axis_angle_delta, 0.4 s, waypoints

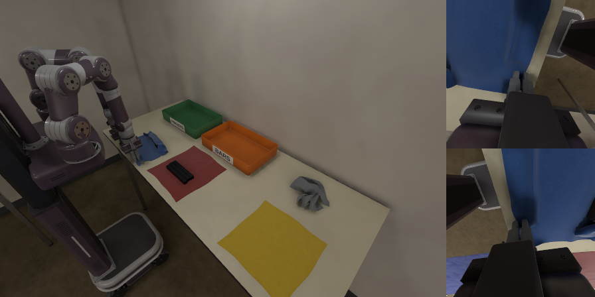R 267 -52 13, 0 0 -100, 100 1 0, 8. L 274 102 13, 0 -1 -100, -100 0 0, 8. Base. Camera 32 -1020 760, 53 58 -62, 73 -69 -3

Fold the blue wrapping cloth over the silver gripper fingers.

right position: 0.3 0.0 -0.1; rotation: -0.66 -0.25 -0.71 0.1; gripper: 0.9
left position: 0.4 0.0 -0.3; rotation: 0.46 0.89 0.02 0.2; gripper: 0.9
base: 0.0 0.0 0.0
